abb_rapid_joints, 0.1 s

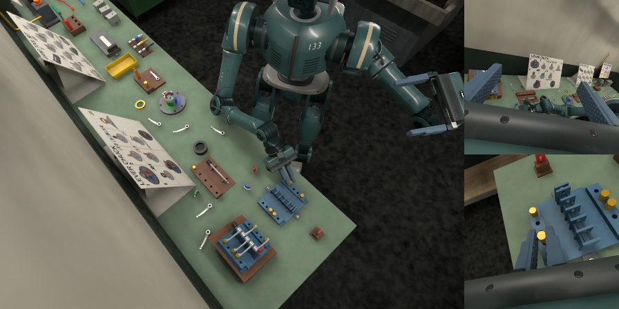R joints 38 8 -51 101 -151 68 11, 492 105 63, 48 59 -64, 77 -63 0, 13. L joints 59 55 9 98 -61 84 -4, 413 305 501, 44 -89 -7, -87 -44 22, 110. Torso joints 435. Base. Camera 888 92 1062, -39 -21 -90, -33 94 -7
T_ROB_R: MoveAbsJ [38.2,7.6,-51.4,101.4,-151.1,67.8,10.8], vmax, fine, tool0;
T_ROB_R: g_MoveTo 12.7;
T_ROB_L: MoveAbsJ [58.9,54.5,8.9,98.2,-61.2,84.1,-3.8], vmax, fine, tool0;
T_ROB_L: g_MoveTo 110.0;
Set_torso [435.3];
Set_base [0.0,0.0,0.0];

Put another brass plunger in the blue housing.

T_ROB_R: MoveAbsJ [38.0,7.6,-51.5,101.3,-151.2,67.5,10.7], vmax, fine, tool0;
T_ROB_R: g_MoveTo 0.0;
Set_base [-0.2,0.2,0.0];
